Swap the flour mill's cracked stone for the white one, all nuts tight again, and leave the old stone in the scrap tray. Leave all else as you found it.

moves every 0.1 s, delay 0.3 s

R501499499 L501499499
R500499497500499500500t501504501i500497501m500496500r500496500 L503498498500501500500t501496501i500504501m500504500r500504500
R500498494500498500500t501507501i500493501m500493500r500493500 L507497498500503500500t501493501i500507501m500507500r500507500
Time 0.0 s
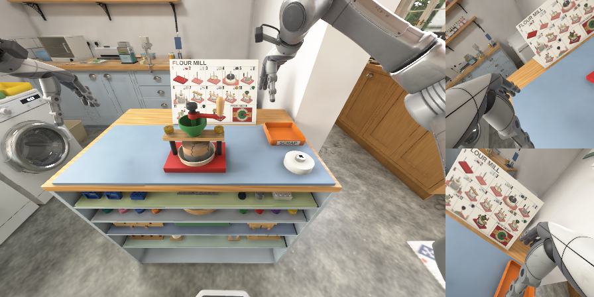C539 R538543383499600500502500600104t509490633i525612635m507613635r489613631e608525317 L395548353501600499498499400104t509510633i525388635m507387635r489387631e350545267

R498497489500495500500t502509500i500490500m500490500r500490500 L515495497500506500500t502491500i500510500m500510500r500510500
R496495484500492500500t502510500i500490499m500490500r500490500 L524492497500509500500t502490500i500510500m500511500r500510500
R495494479500489500500t502510500i500491499m500489500r500490500 L532490496500512500500t502490500i500510500m500511500r500511500
R494493476500487501500t502510500i500491500m500489500r500490500 L537488496501515500500t502490500i500510500m500511500r500511500
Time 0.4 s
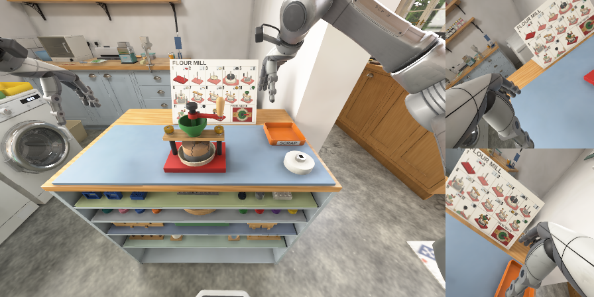C539 R538542381500600500498500600091t510497634i525604636m506606635r489606631e609525316 L398547353501600499494499400092t510503634i525396636m506394635r489394631e350545269

R493493474500486501500t502510500i500490500m500489500r500489500 L540487496501516500500t501494500i500504500m500506500r500505500
R492493473500486500500t501509500i500494500m500495500r500495500 L541487497500516500500t501486500i500506500m500504500r500505500
R492493474500486500500t501503500i500495500m500495500r500495500 L541487497500516500500t500501500i500500499m500501500r500502500
R491493474499486500500t501503500i500496500m500496500r500496500 L542487497500516499500t500499500i500503500m500504500r500504500
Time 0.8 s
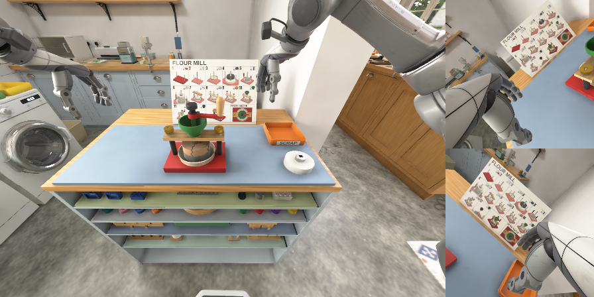C539 R534540372499600500481500598065t512510634i525592635m506592635r489592631e612525314 L412542352500600500475500403067t512491634i525407636m506408635r489407631e354545278

R492493474499486501500t500511499i500492500m500496500 L542487497500516499500t500491499i500505500
R492493473500486501500t500501500i500499500m500499500r500499500 L541487497500516499500t502472495i499515499m500508499
R493494474500487500500t500505500i500497500m500498500 L538488497500515499500t500498500i500502500m500501500
R494494477499488500500t499496500i500502500m500500499 L534490497500514499500t498511501i500496500
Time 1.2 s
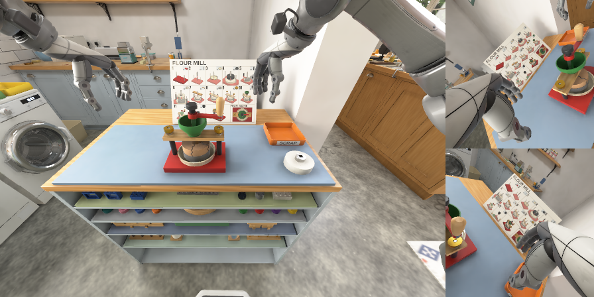C539 R530537362500600500461500592052t513517634i525585635m506586635r489587631e614525313 L429538351499600499453499412059t513486634i525411636m506411635r489410631e361543291

R496494482499490500500m500501500 L525492498500511500500
R497496488499494501500m500501500 L517495498500507500500
R498497493500497501500r500499500 L509497498m500499500
L504498498500501499500
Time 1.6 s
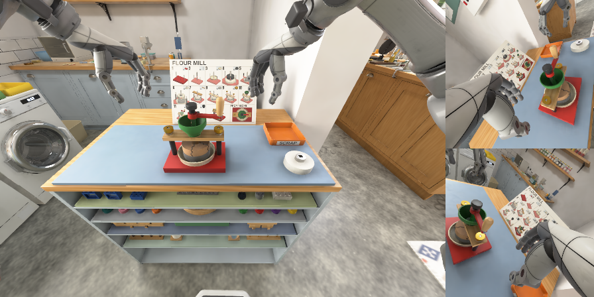C539 R528535353500600500446500584051t513517634i525585635m506585635r489587631e615526312 L442534350499600499437499423056t513485634i524413635m506412635r489411631e368542301

hold
hold
hold
hold
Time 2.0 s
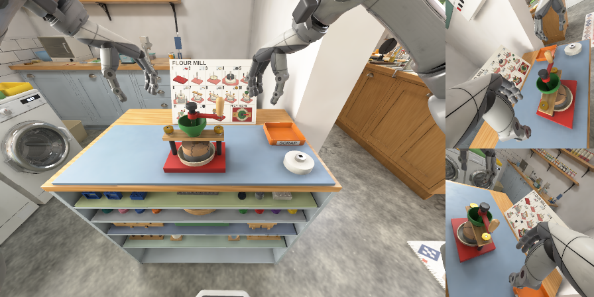C539 R527535351499600500444499583053t513516634i525585635m506586635r489586631e615526312 L445533350500600499434499424059t512487634i524412635m506412635r489411631e370541303

hold
R501499498 L501498498
hold
R501499498
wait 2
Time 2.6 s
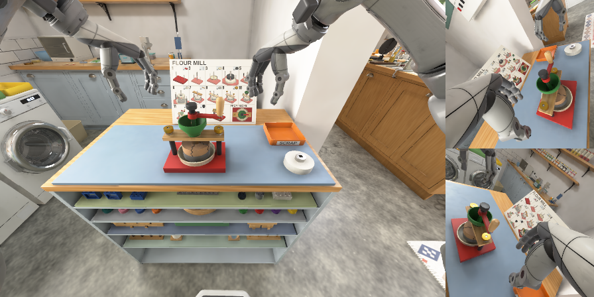C539 R527535351499600500444499583053t513516634i525585635m506586635r489586631e615526312 L445533350500600499435499424059t512487634i524412635m506412635r489411631e370541303

Li500499500
Lt499503500i499495501m500506498r500502500
Lt498510501i496487501m499523487r499518493
Lt497518500i494481500m499536467r499538476
Lt497519499i493482498m500532454r500541451
Lt498513498m501517465r502525450
hold
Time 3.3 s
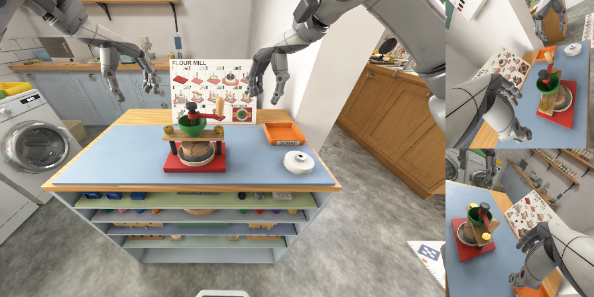C539 R527535351499600500444499583053t513516634i525585635m506586635r489586631e615526312 L445533350500600499435499424064t511497635i521398637m505437620r487432622e370541303

Lm501502493r501499489
Lm500500495r500499497
Lt500497501i500502501
L504499499t501494501i500506501
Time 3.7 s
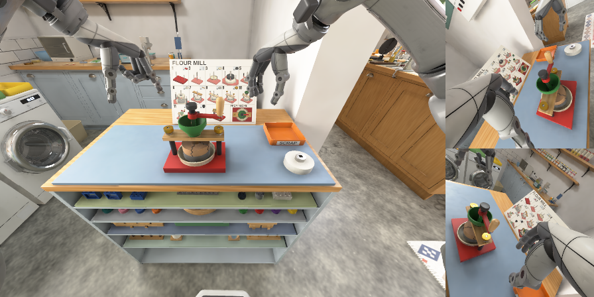C539 R527535351499600500444499583053t513516634i525585635m506586635r489586631e615526312 L445533350500600499435499424073t509510633i516389635m507454584r489457573e370541303

L510498499t501491501i500509501
L520497499t502490500i500510500
L528497499t502491500i500510500e514491513
L535496499t502491500i500510500e515485513
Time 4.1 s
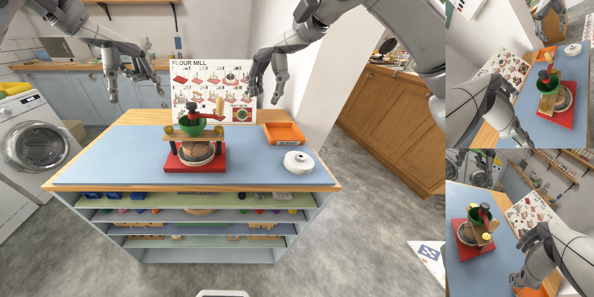C539 R527535351499600500444499583053t513516634i525585635m506586635r489586631e615526312 L447533350500600499435499424063t510504634i516396636m506453581r489456572e371541304

L538496499t502491500i500510500
R500499498500500500500 L540496499t502490500i500509500
L540499499t501492500i500503500
R500499499 L536501499t501497500i500502500
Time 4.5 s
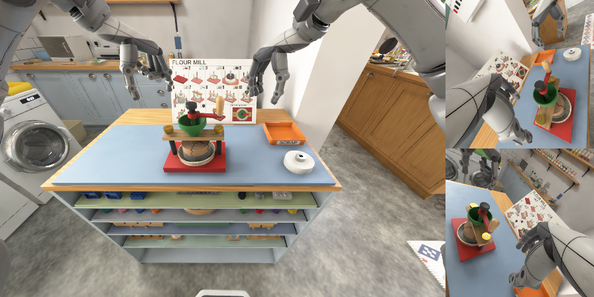C539 R527535351499600500444499583053t513516634i525585635m506586635r489586631e615526312 L460532350499600499435499424045t512492634i516409636m506453581r489456572e377536310

L530505499t500498500
L520505498t500493499i501511498m500500498r500500499
L512503498t500502500i500501500m500500499
Lt500501500
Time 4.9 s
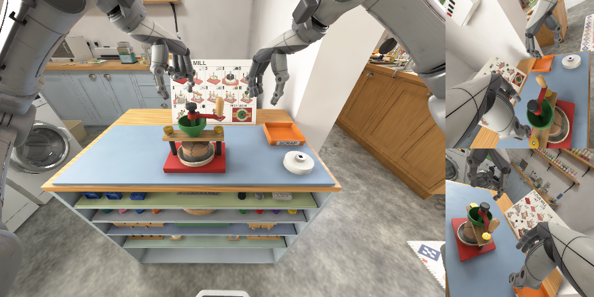C539 R527535351499600500444500583053t513516634i525585635m506586635r489586631e615526312 L474532350499600499435499424036t513485634i516414636m506453581r489456572e387534318

L501500499m500500501
Lr500500501
hold
hold
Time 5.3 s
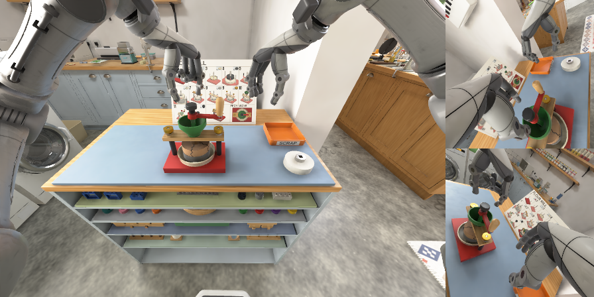C539 R527535351499600500444500583053t513516634i525585635m506586635r489586631e615526312 L478533350500600499435499424034t513484634i516415636m506453580r489456571e390534319

L500501499
L501503499
L501504499
L501505498
L501505498
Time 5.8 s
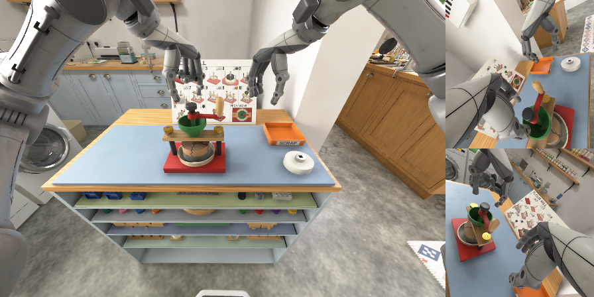C539 R527535351499600500444500583053t513516634i525585635m506586635r489586631e615526312 L478534350500600499435499424034t513484634i516415636m506453580r489456572e389534319

L501505499
L501505499
L501505499
L501505498
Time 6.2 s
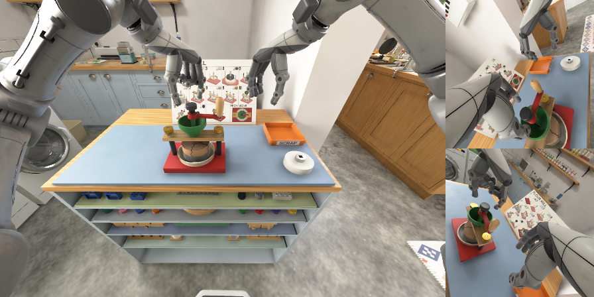C539 R527535351499600500444500583053t513516634i525585635m506586635r489586631e615526312 L478536350500600499435499424034t513484634i516415636m506453580r489456572e389536319

L501505498
L501505498
L501504499
L501504500
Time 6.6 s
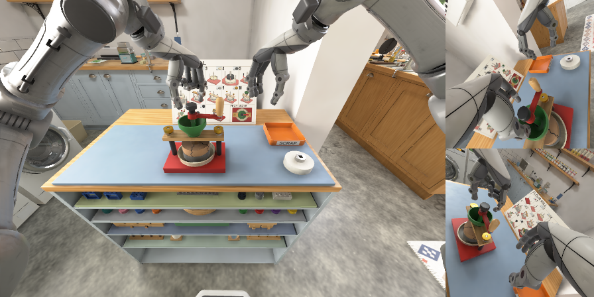C539 R527535351499600500444500583053t513516634i525585635m506586635r489586631e615526312 L479539350500600499435499424034t513484634i516415636m506453580r489456572e389537319

L501503500
L500501499
hold
hold
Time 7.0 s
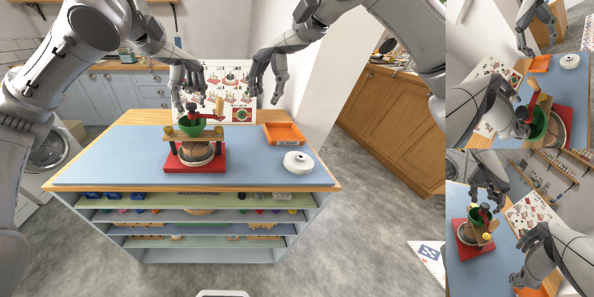C539 R527535351499600500444500583053t513516634i525585635m506586635r489586631e615526312 L479541350500600499435499424034t513484634i516415636m506453580r489456572e389539319

hold
Lt501497500i500504500
L499500499t501495500i500506499
hold
Lt501496500i500506500
hold
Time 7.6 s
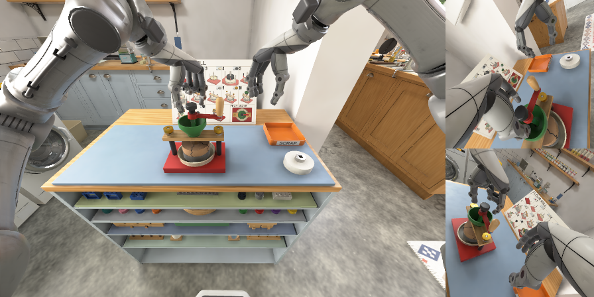C539 R527535351499600500444500583053t513516634i525585635m506586635r489586631e615526312 L479541350500600499435499424030t513482634i517418636m506453580r489456572e389539319

Lt501497500i500504500
Lt501497500i500505500
Lt501496500i500505500
Lt501496500i500505500
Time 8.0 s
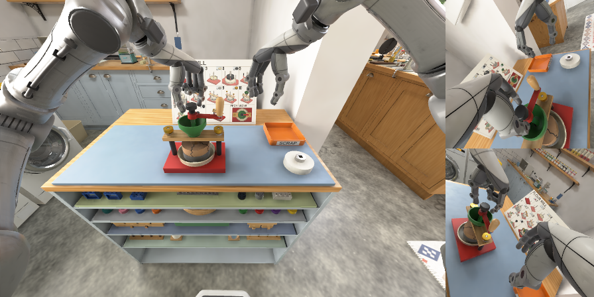C539 R527535351499600500444500583053t513516634i525585635m506586635r489586631e615526312 L479541350500600499435499424024t514478634i517423636m506453580r489456572e388539319

Lt501496500i500505500
Lt501496500i500506500
Lt500501500i499502499
Lt500496499i500505498m500500499r500500499
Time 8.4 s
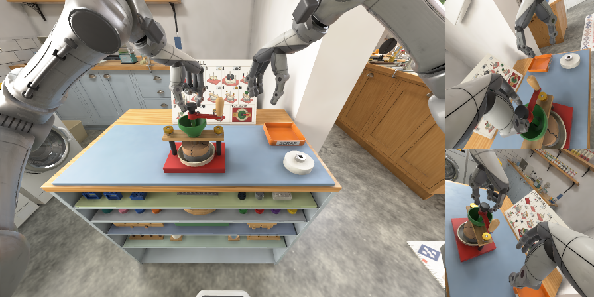C539 R527535351499600500444500583053t513516634i525585635m506586635r489586631e615526312 L479541350500600499435499424017t515473634i517429636m506453580r489456572e388539319

Lt500491498i501509497m500500497r500500497
Lt500491498
L499499499t500492498m500500496r500500497
L498499499t500492498m500500497r500500497
Lt500492499m500500497r500500497
Lt500492499m500500497r500500497
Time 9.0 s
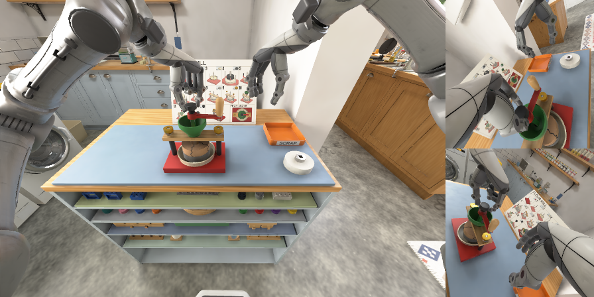C539 R527535351499600500444500583053t513516634i525585635m506586635r489586631e615526312 L479541350500600499435499424015t515473634i517430635m507453577r489456569e388539319

L500499499t500492499m500500497r500499497
Lt500492498m500500497r500499497
Lt500492498m500500497r500499497
Lt500492498m500500497r500499497
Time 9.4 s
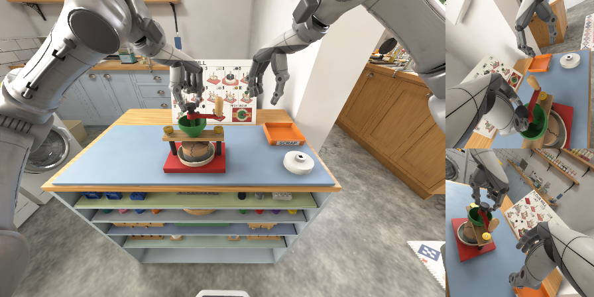C539 R527535351499600500444500583053t513516634i525585635m506586635r489586631e615526312 L478541350500600499435499424015t515473634i517430635m507453573r489456565e388539319

Lt500492498m500499497
Lt500492498r500499499
Lt500492498m500499499r500499499
Lt500492498
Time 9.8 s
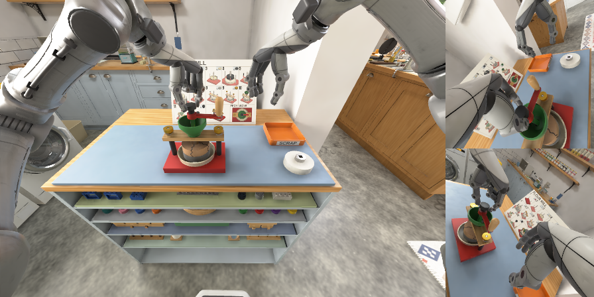C539 R527535351499600500444500583053t513516634i525585635m506586635r489586631e615526312 L478541350500600499435499424015t515472634i517430635m507453569r489455561e388539319

Lt500490498i501511497
Lt501490498
Lt501489498i502512497
Lt501489498
Lt501489498
Lt501489498
Lt501489498
Lt500489498
Lt500489498
Lt501489498
Lt501489497
Lt501489497
Lt500490497
Lt500490498
Lt500490498
Lt500489498
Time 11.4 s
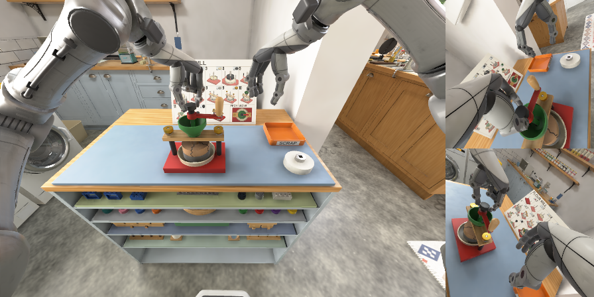C539 R527535351499600500444500583053t513516634i525585635m506586635r489586631e615526312 L478541350500600499435499424015t515472634i517430635m507452568r489453560e388539319

Lt500489498
Lt500489498
Lt500489498
Lt501489498
Lt501489497
Lt501489497
Lt500489497
Lt500489498
Lt500489498
Lt500489498
Lt500489498
Lt500489498
Lt500489498
L500500499501498500500t501489497
L500500499501493500500t501489497
L500500499500488500500t500489497
L500499499500486500500t501489498
L500499498500487500500t501489498i501511497
L500499499500487500500
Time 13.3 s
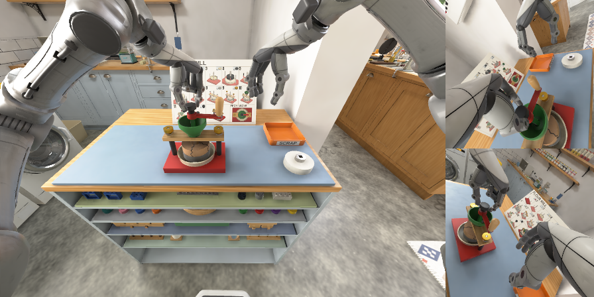C539 R527535351499600500444500583053t513516634i525585635m506586635r489586631e615526312 L478541350500600500440500420015t515472634i517430635m507452568r489453560e389538319

L500499499500486500500
L500499498500486500500
L499499498501486500500
L499499499500489500500
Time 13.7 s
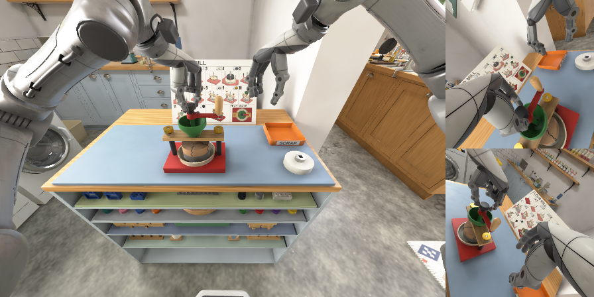C539 R527535351499600500444500583053t513516634i525585635m506586635r489586631e615526312 L478541350500600499456499410016t515473634i517431635m507452568r489453560e390535320

L500499499500494500500
hold
hold
Lt501492498i501508498
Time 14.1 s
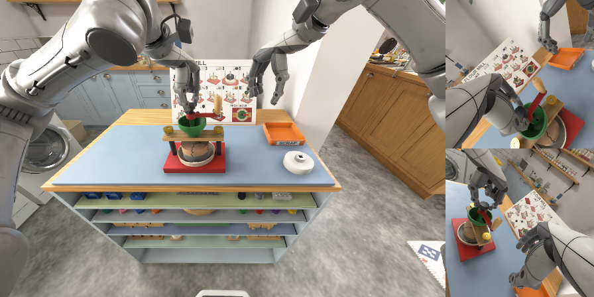C539 R527535351499600500444500583053t513516634i525585635m506586635r489586631e615526312 L478541350501600499472499404015t515472634i517431635m507452568r489453560e392532320

Lt500497499i500503499
Lt500501500i500499500
hold
Lt500501500i500499500
Lt500501500
Lt500503500i500498500
Lt499503500i500496500
hold
Lt500500501i500497500m500501504r500502504
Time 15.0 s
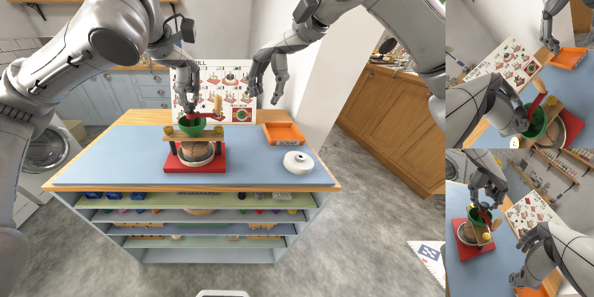C539 R527535351499600500444500583053t513516634i525585635m506586635r489586631e615526312 L478541350500600499472500404018t514474634i517429635m507452568r489453560e392532320

Lt500499500i500498500m500501506r500503507
Lm500500506r500502508
Lm500500507r500501506
Lm500500506r500500504
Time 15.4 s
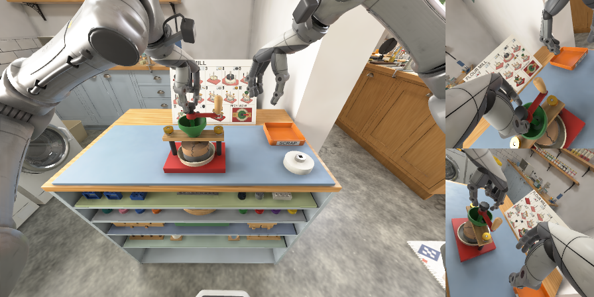C539 R527535351499600500444500583053t513516634i525585635m506586635r489586631e615526312 L478541350500600499472500404022t514477635i517425635m507452570r489455562e392532320

Lm500500502
Li499500500m500500502
Lr500500501
hold
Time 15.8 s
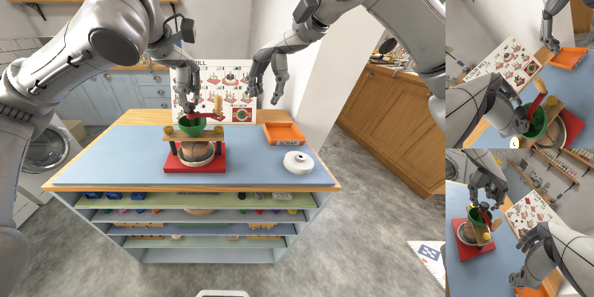C539 R527535351499600500444500583053t513516634i525585635m506586635r489586631e615526312 L478541350500600499472500404022t514476634i517423635m507453578r489456570e392532320

Lm500500501
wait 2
Rt500499500i500501500
Rt499494501i500507501m500503500r500495499
Rt497485501i501516502m500512501r499479489
Rt497479500i501523500m500521501r500459465
Rt497481498i500516499m500522500r500465448
Rt498488498i500510498r502482458
hold
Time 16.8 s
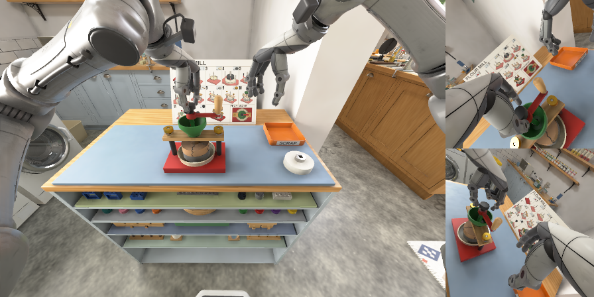C539 R527535351499600500444500583074t511506635i525598637m506594636r488570624e615526312 L478541350500600499472500404022t514476634i516423635m507453580r489456571e392532320

Rr501499493
Rr500501495
Rt501506501i500499500m500498500 Lt499503500i500497500e498498498
R500499499499501502500t501509501i500495500m500494500 L499499498500502500500
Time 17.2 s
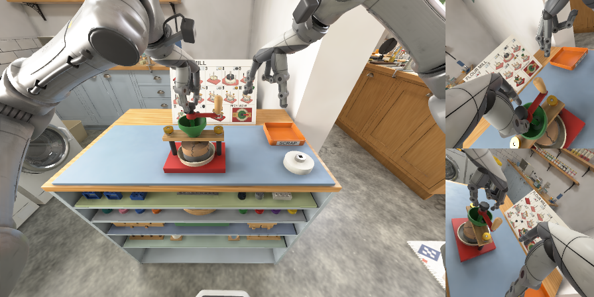C539 R527535351499600500444500583104t509490633i526611635m507612636r489542576e615526312 L478541350500600499472500404022t514476634i516423635m507453580r489456571e392532320

R498500499498502505500t502511501i500492500m500491500 L499499498500505500500e493494494
R497500500497503508500t502510500i500495499m500489500 L499499499500508500500i500499500e490493492
R495500501496503510500t502510500i500497498m500489500 L500499499501510500500
R495500501495504513500t502510500i500496499m500489500 L499499499501512500500
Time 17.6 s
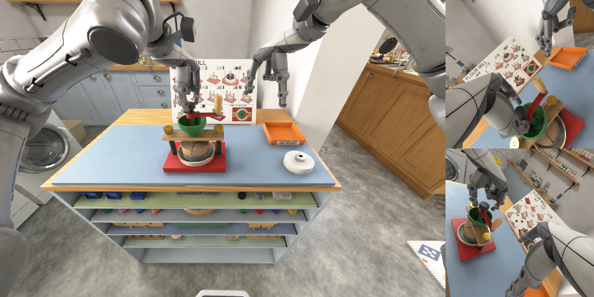C539 R527534351497600499445499583093t510497634i525604637m506608636r489543571e615526312 L478541350500600499470499404025t514478634i516421635m507453580r489456571e391530319

R494500502495505514500t502510500i500493500m500490500 L499499499500514500500
R494501501495505515500t502510500i500490500m500490500 L500498499500514500500
R493501500494505515500t500503500i500489500m500495500 L500499498500514500500
R494501501494505515500t500502500i500490500m500495500 L499499498500514499500
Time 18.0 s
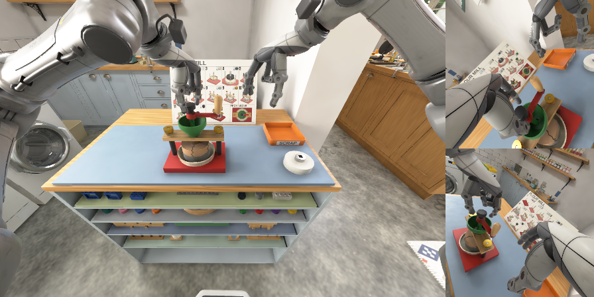C539 R524535352481598493450496586070t512510634i525598636m506594636r489543571e618532312 L478541350500600500456500410026t514479634i516420635m507453580r489456571e387531317

R494501502495505514500t500502500i500496500m500496500 L499499499500515499500
R493502502495505514500i500496500 L499499499500514500500
R493501501494505515500t500509499i500495499m500495499r500500499 L500499499500514500500
R494502501494505515500t500499500i500499500m500499500r500500501 L500499499499514500500
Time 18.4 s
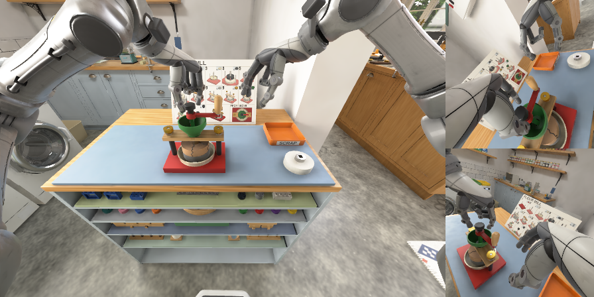C539 R521535352461591488457493590053t513516634i525585636m506586636r489543571e620539311 L478541350500600500439500421026t514479634i516420635m507453580r489456571e385534316

R494502500495505515500t500499500i501500500r500500501 L499499499499514500500
R494503500495505515500 L499499499500514500500
R493502500494505515500 L500499498500514500500
R493502501494505515500 L500500498500514500500
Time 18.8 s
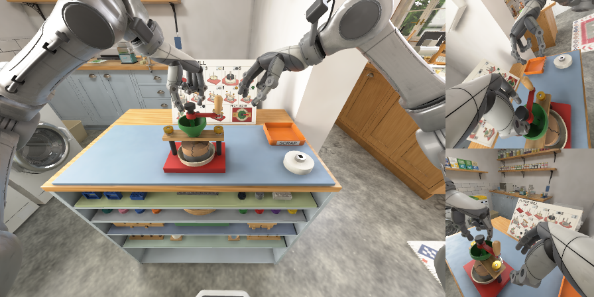C539 R518536353442580485465493594046t514520634i525582635m506582635r489543571e623547309 L478541350500600499424499435026t514479634i516420635m507453580r489456571e385536316

R492502501495505514500 L500500498500514500500
R493502500495505515500 L499499499500515500500
R493502500494505515500 L499499499500515500500
R493503500494505515500 L499499499500514500500
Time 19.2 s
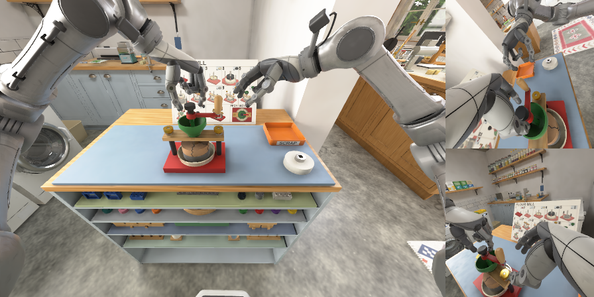C539 R514536354426565484474494596048t513518634i526583635m506582636r489544572e624555308 L478541350500600500412500452026t514479634i516420635m507453580r489456571e385539317

R492502500495505514500 L500499499500513500500
R493502500496504512500 L500499499500512500500
R495502500496503510500 L500499498500510500500
R497502499497502507500 L499499498500507500500
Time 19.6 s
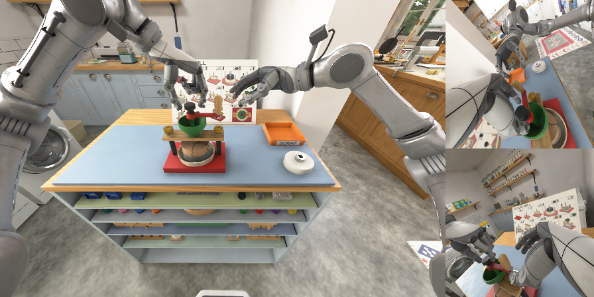C539 R511537354413547485481497598048t513518634i526583635m506582636r489544572e625563306 L478541350500600500404500471026t514479634i516420635m507453580r489456571e387541319

R498500499498501504500
R498499499500501502500 L500499499500501500500
R499499499
hold
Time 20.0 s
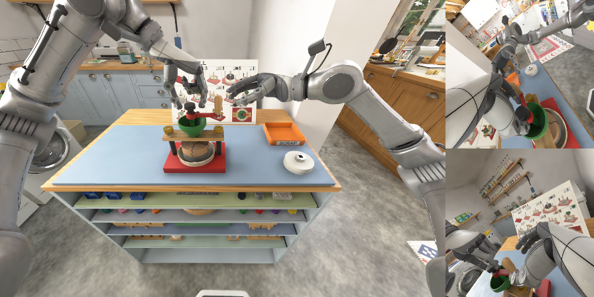C539 R509537355407534486486500599048t513518634i526583635m506582636r489544572e625568306 L478541349500600500401500484026t514479634i516420635m507453580r489456571e388542319

hold
R497500499
R494501499
R489502498
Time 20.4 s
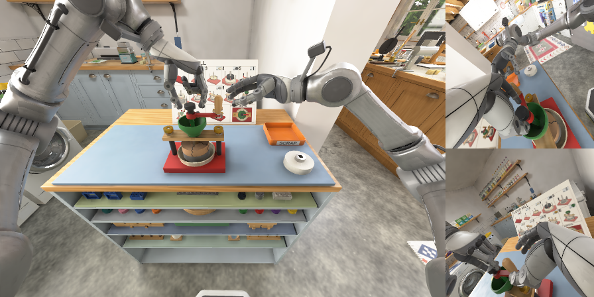C539 R508537355407533487486500599048t513518634i526583635m506582636r489544572e625568305 L478541350500600500401500484026t514479634i516420635m507453580r489456571e389542320

R485504496
R482505496
R483505496
R487504497
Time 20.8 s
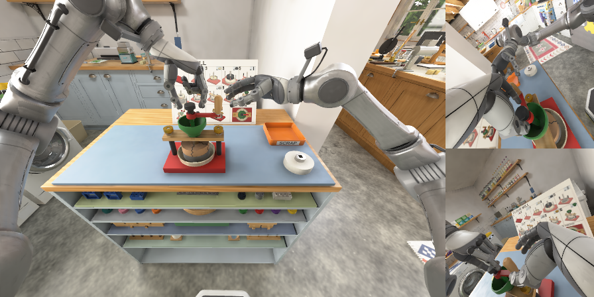C539 R505538355407533487486500599048t513518634i526583635m506582636r489544572e623568308 L478541350500600500401500484026t514479634i516420635m507453580r489456571e389542320

R492502498
hold
hold
hold
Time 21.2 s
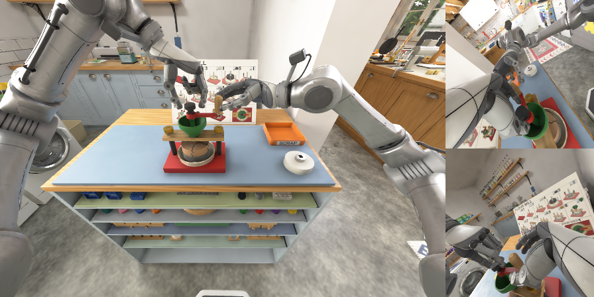C539 R499541354407533487486500599048t513518634i526583635m506582636r489544572e620568310 L478541350500600500401500484026t514479634i516420635m507453580r489456571e389542320

Rt501503500i500496500m500496500
Rt501505500i500495500m500495500
Ri499495500m500495500
Rt501504500i500495500m500495500
Rt501504500i500495500m500495500
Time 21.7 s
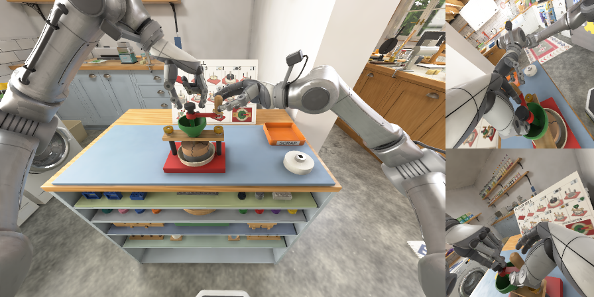C539 R499541354407533487486500599045t513520634i526581635m506580636r489544572e619568310 L478541349500600500401500484026t514479634i516420635m507453580r489456571e389542320

Ri500495500m500495500
Rt501504500i500495500m500494500
Rt501504500i500495500m500494500
Rt501504500i500495500m500494500
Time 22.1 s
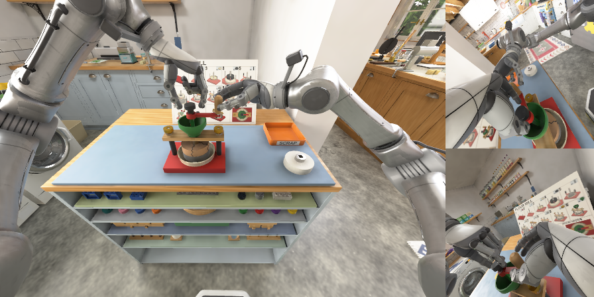C539 R499541354407534487486500599033t514525634i526574636m506574636r489544572e619568310 L478541350500600500401500484026t514479634i516420635m507453580r489456571e389542320

Rt501504500i500494500m500494500
Rt501504501i500494500m500494500
Rt500499500i500494500m500499499
Rt500504499i499498499m500498499r500500499
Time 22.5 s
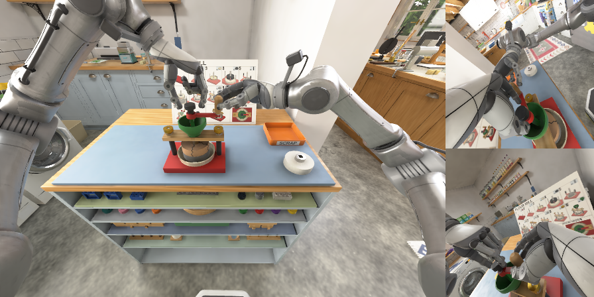C539 R499541354407534487486500599022t515529634i526568636m506567636r489544572e619568310 L478541350500600500401500484026t514479634i516420635m507453580r489456571e389542320

Rt501509497i499498498m500497498r500500497
Rt501514497i499497498m500495498
Rt501513497i499495499m500494498r500500497
Rt501512497r500500497
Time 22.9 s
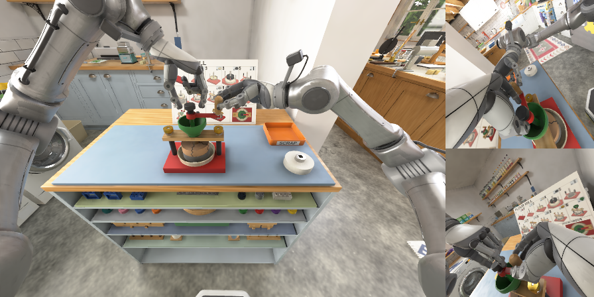C539 R499541354407534487486500599019t515529634i526564636m506564635r489544571e620568310 L478541349500600500401500484026t514479634i516420635m507453580r489456571e389542320

Rt501511497i499494498r500500497
Rt501511497r500500497
R499499498t501512497m500494497r500500497
Rt501512497r500501497
